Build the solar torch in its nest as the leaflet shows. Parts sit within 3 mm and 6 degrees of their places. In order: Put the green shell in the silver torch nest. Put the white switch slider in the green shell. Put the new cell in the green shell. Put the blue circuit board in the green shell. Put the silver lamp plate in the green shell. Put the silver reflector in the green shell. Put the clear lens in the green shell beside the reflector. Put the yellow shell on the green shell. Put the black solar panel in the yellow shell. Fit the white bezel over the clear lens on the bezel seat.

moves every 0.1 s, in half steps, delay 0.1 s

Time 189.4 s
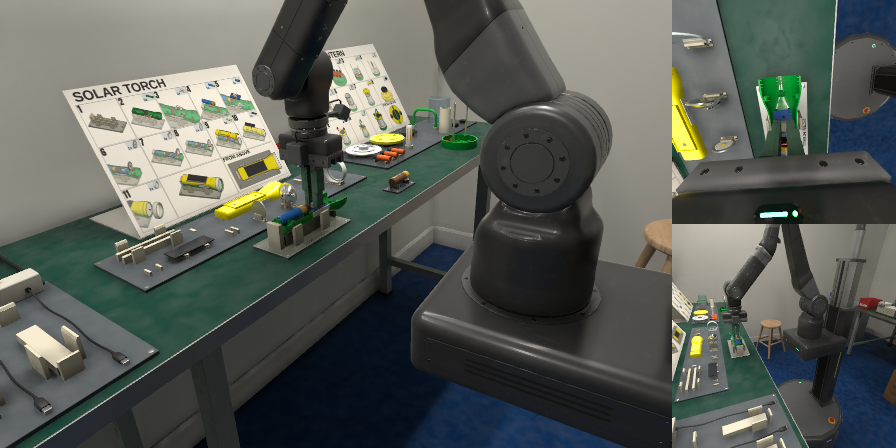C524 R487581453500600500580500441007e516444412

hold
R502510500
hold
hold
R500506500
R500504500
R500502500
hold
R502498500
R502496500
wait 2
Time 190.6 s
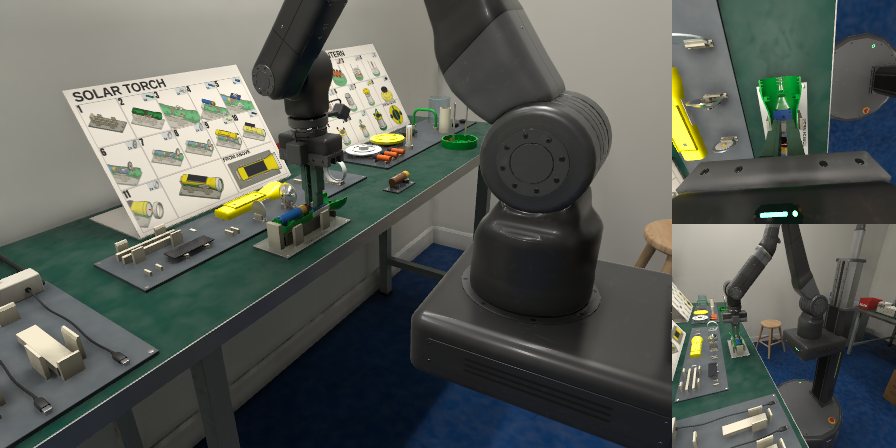C524 R487581453500600500580500441007e517444412

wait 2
R500500496
R502502496
R502502498
R502504500
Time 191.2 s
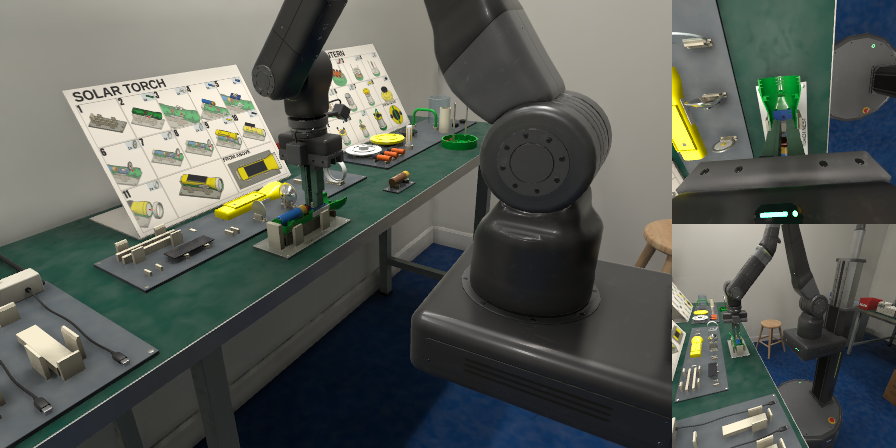C524 R487581453500600500580500441007e516444412

hold
R500508500
R500510500
hold
R500512500
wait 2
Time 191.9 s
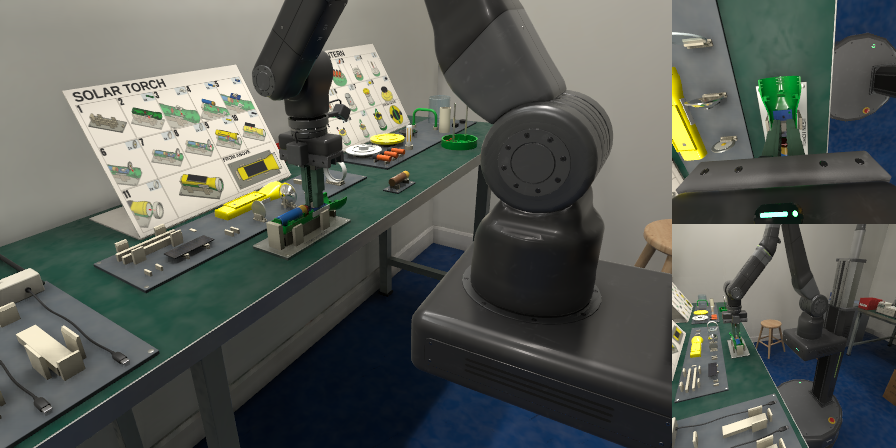C524 R487581453500600500580500441007e516444412

R500508500500500500507
R500506500
hold
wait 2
R502504498
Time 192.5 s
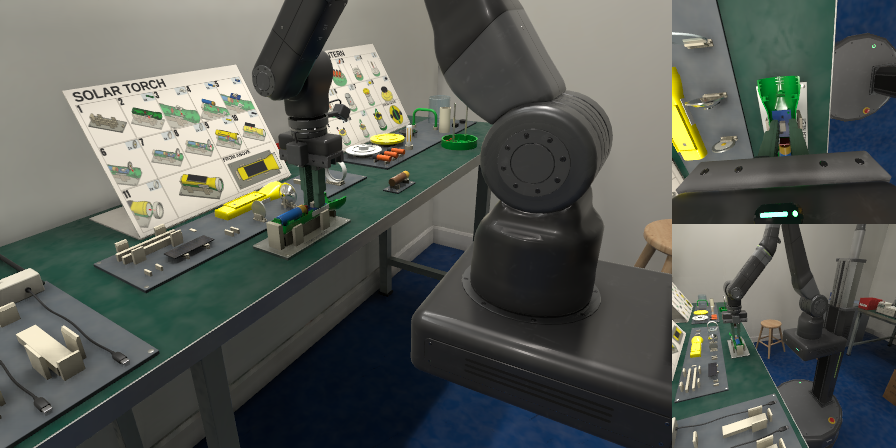C524 R487581453500600500580500441013e516444412

hold
hold
R500498500
R500494500
R500488498
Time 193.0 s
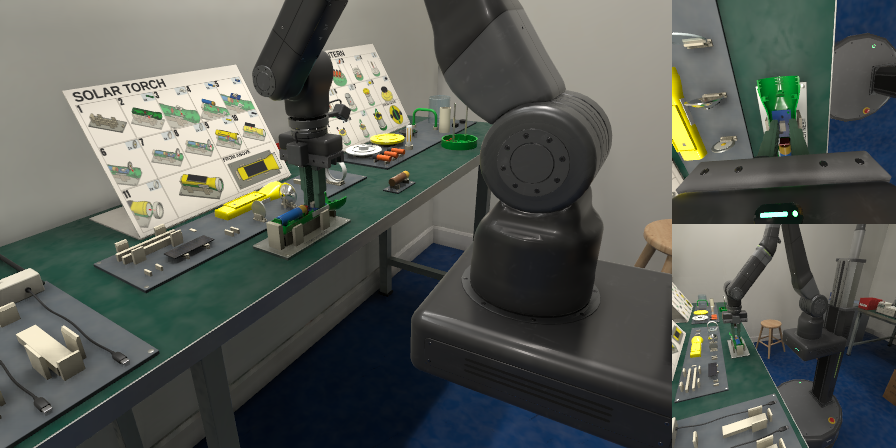C524 R487581453500600500580500441014e517444412

R502484498
R502484498
R500484500
R498482502500504500500
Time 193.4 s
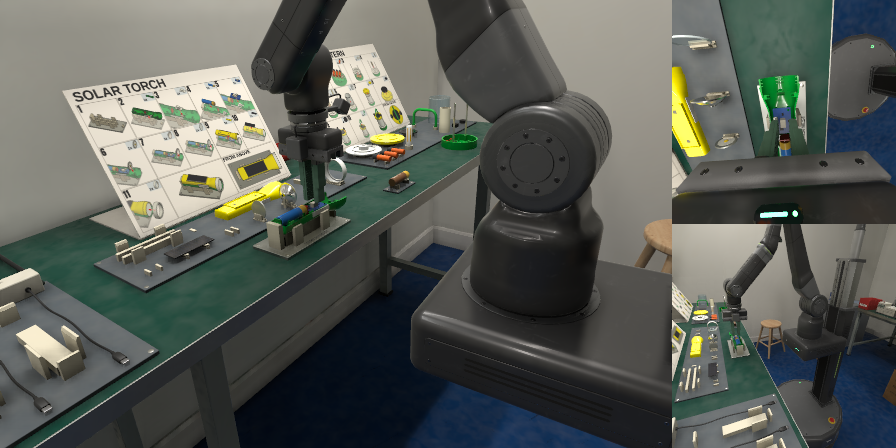C524 R487578453500600500580500441014e519443410

R496480504500508500500
R492482508500518500500
R485484509500528500500
R481486513500534502500
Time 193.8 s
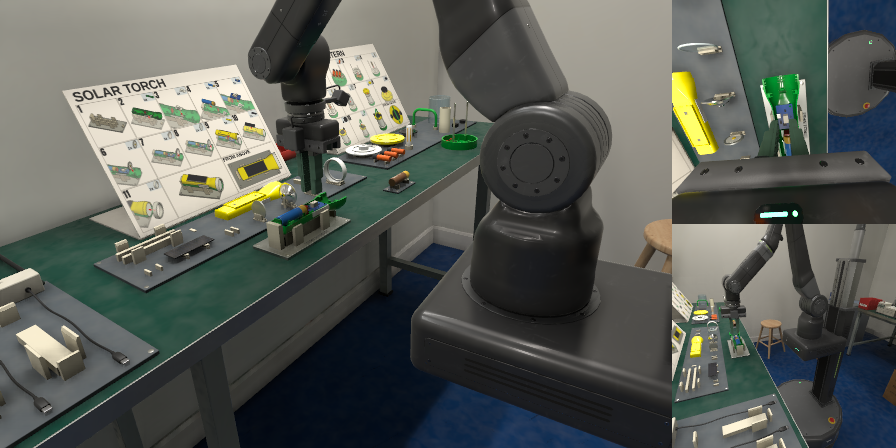C524 R486574454500600500574500433014e520442410

R481488515500536500500
R483494513500536500500
R481498509500534500500
R482498507500534500500
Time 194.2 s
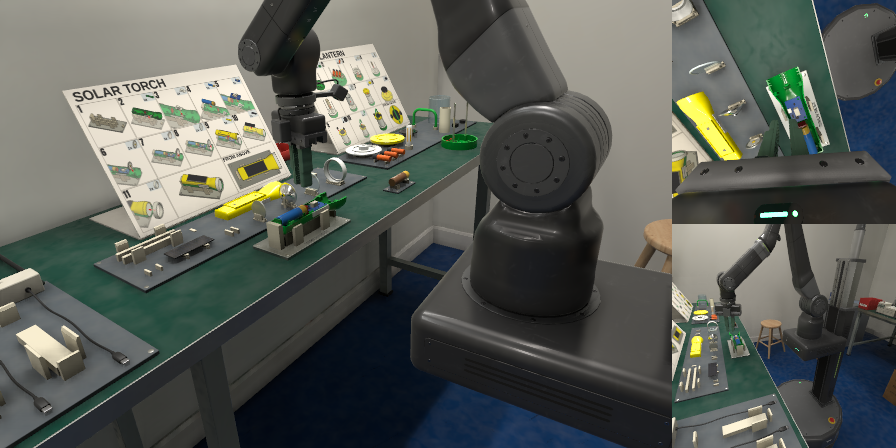C524 R482572457500600500556500417014e519443410

R482498507500536500500
R480500505500536500500
R478502503500536500500
R476500503500538502500
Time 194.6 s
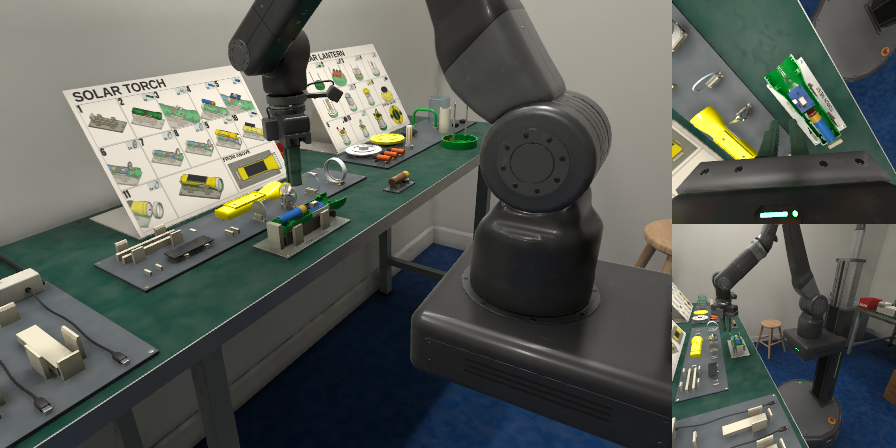C524 R477572459500600500529500404014e516445412

R476500505500538502500
R476502505500536500500
R476504503500536500500
R476502501502536500500
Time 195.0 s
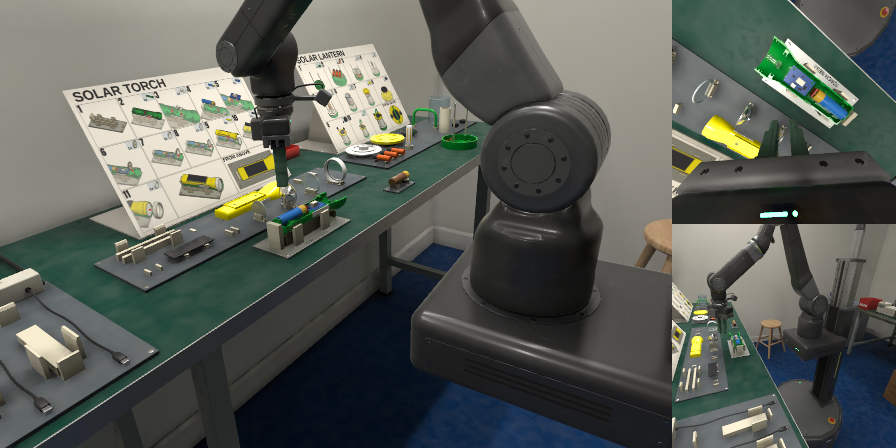C524 R471573460500600500502500400014e512446413

R478502499500536500500
R478502499500534500500
R480504501500532500500
R482504501500530500500
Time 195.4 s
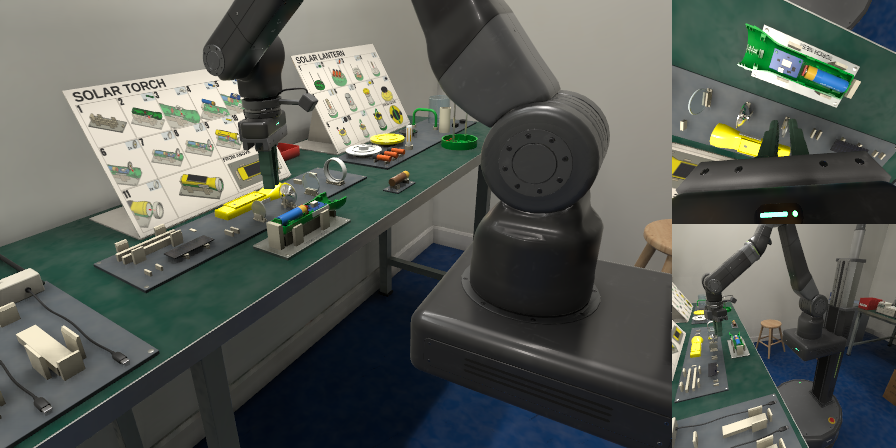C524 R466574460500600500475500403014e509448413

R484504503500528502500
R484506501500526502500
R486506501500524500500
R488506501500522500500
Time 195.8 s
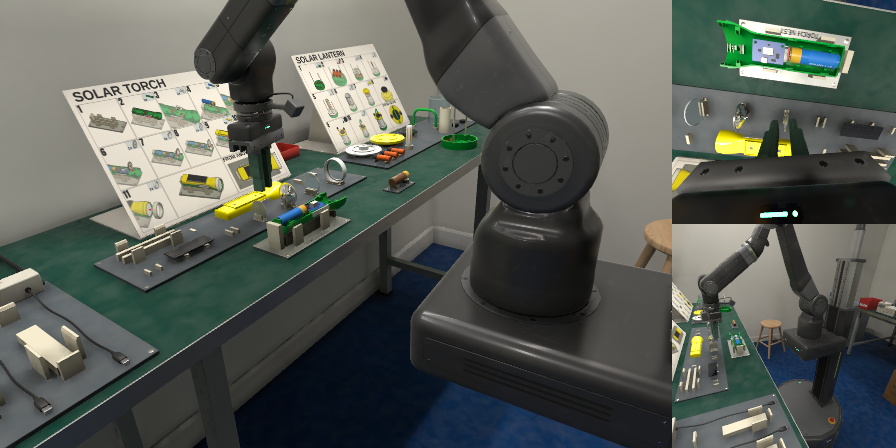C524 R463575460500600500458500409014e507450414

R490508503500522500500
R492512502500518500500
R494516502500514500500
R498514500
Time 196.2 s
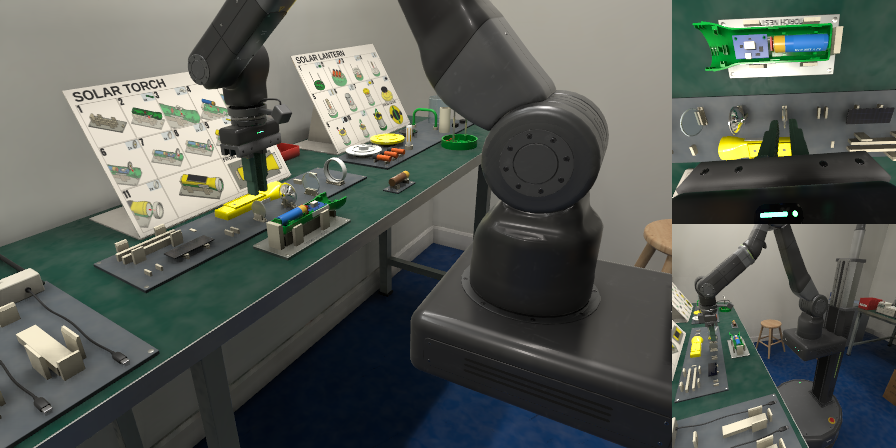C524 R460577461500600500444500417014e505452415

R500510500
R500508500502502500500
R500506500
R502504498500500500500
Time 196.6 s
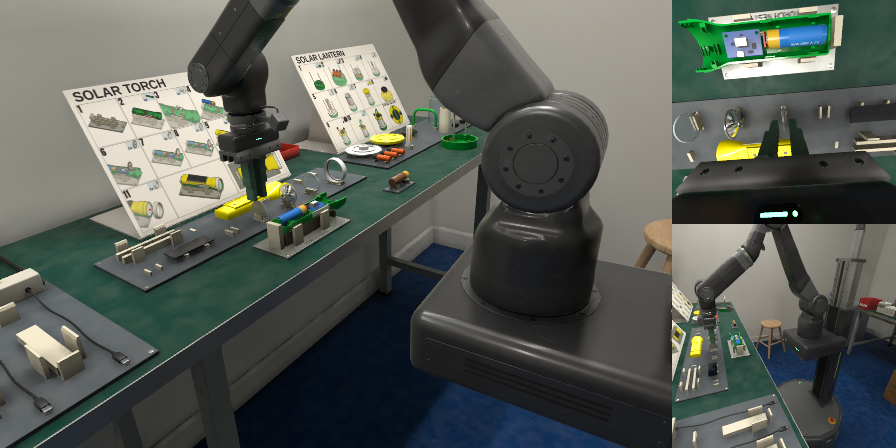C524 R459580461500600500441500420014e503453416

R502502498
hold
hold
hold
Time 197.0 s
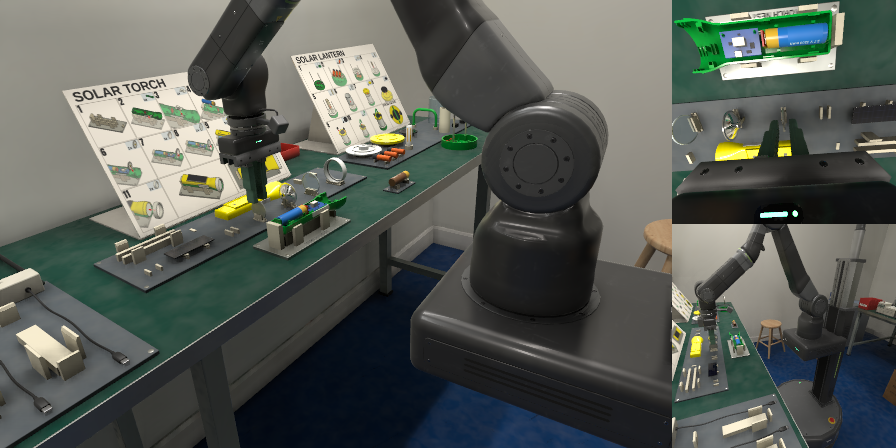C524 R459581461500600500441500420014e502454416

R502500500
hold
R500502500
R500504498
R502506498
R502506500
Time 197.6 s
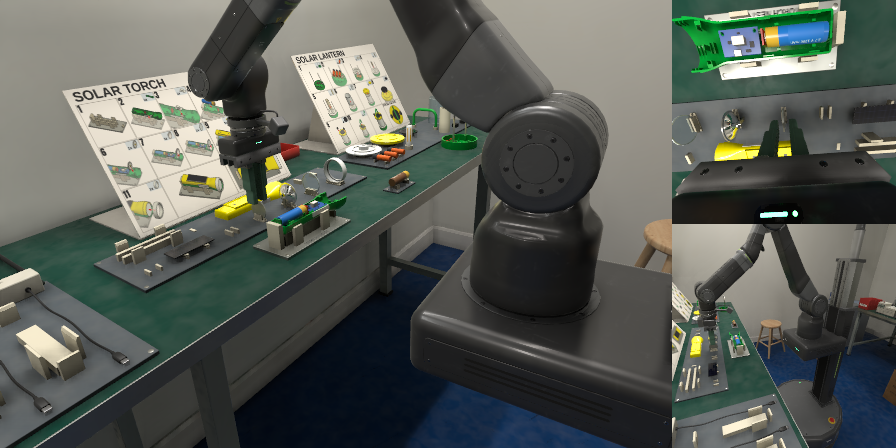C524 R459582461500600500441500420014e502454416

R502506500
R502504498
R502504498
R502504498
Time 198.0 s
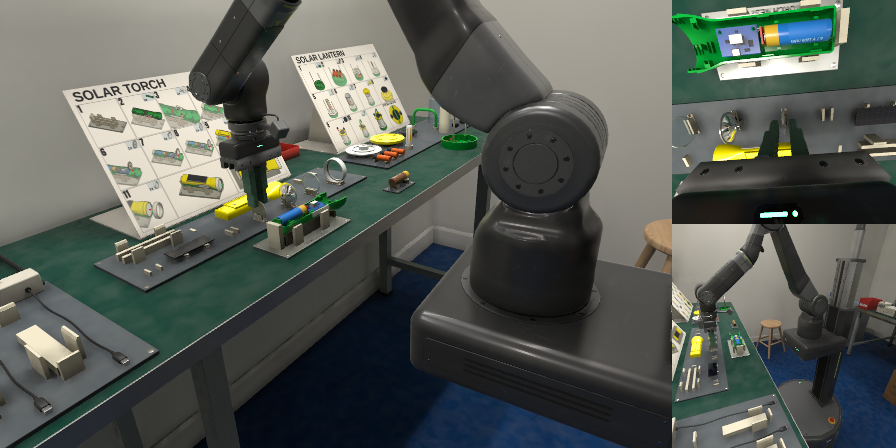C524 R459583461500600500441500420014e501455417

hold
hold
hold
R500498500500500500486
hold
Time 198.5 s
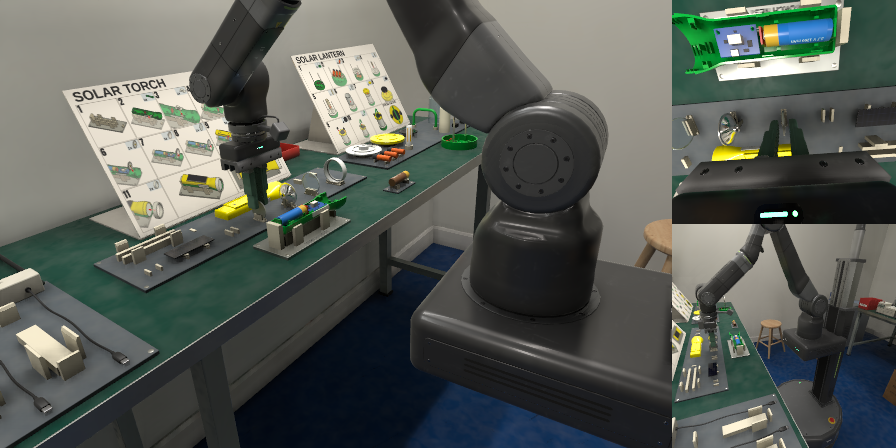C524 R460584461500600500441500420014e501455417

hold
R502500498
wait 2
R502498498
R502496498
R500490498
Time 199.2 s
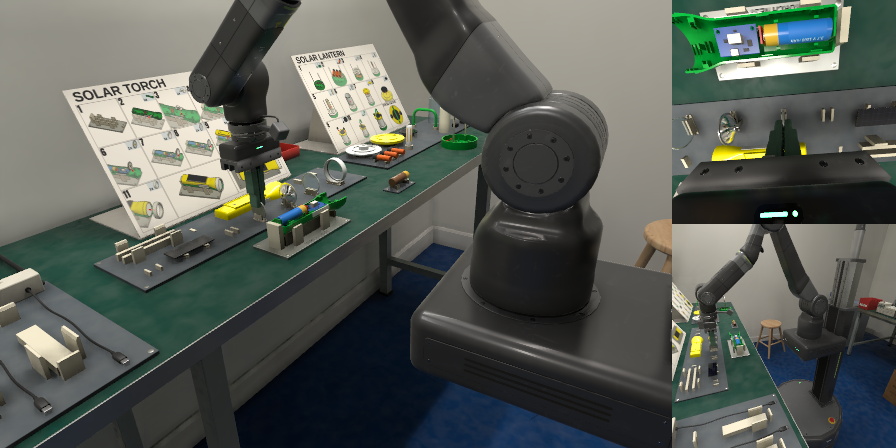C524 R459583461500600500441500420001e501455417

R500484498
R502480498
R504472498
R512456501
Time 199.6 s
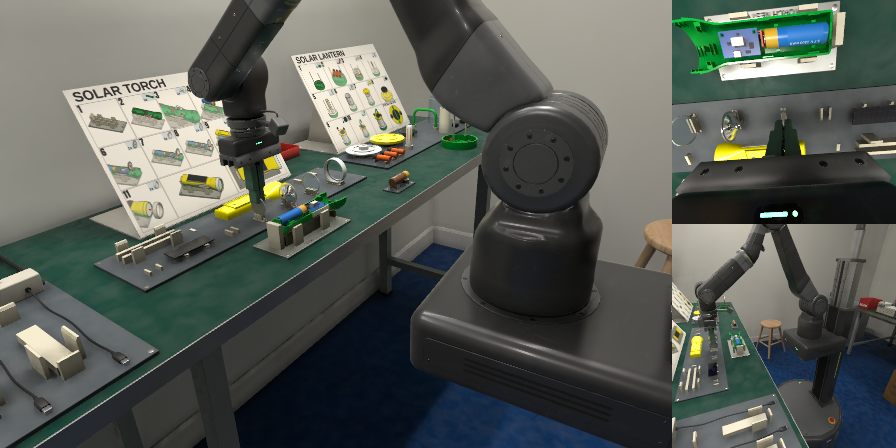C524 R460580461500600500441500420001e503453415

R522446501
R534456502
R548472501
R574484502
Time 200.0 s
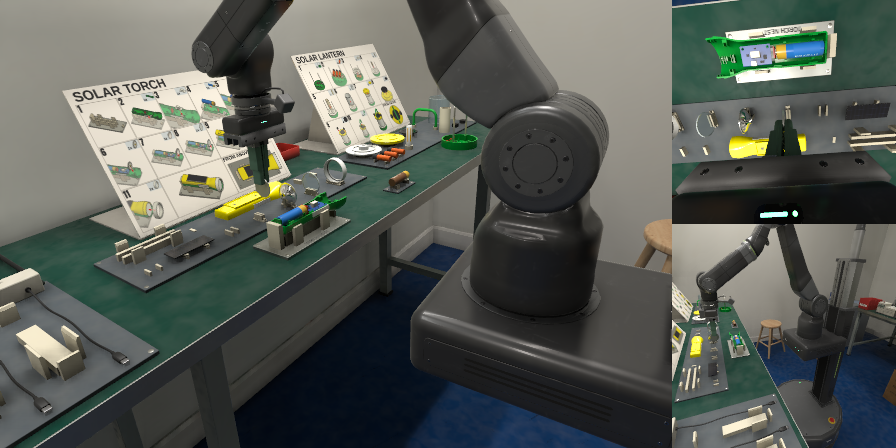C524 R465571461500600500441500420001e512447413

R594488502
R600492500
R592496499
R568502496500500500500
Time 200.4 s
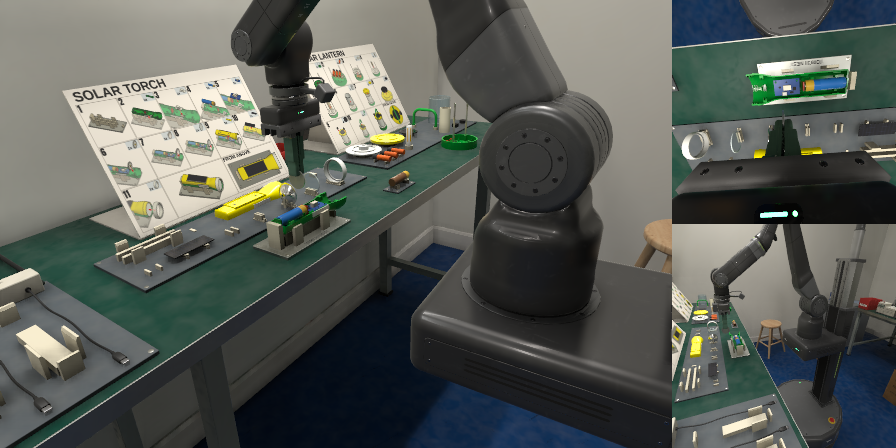C524 R484569462500600500441500420001e523441411

R544506495
R524516493
R512522495
R506520498
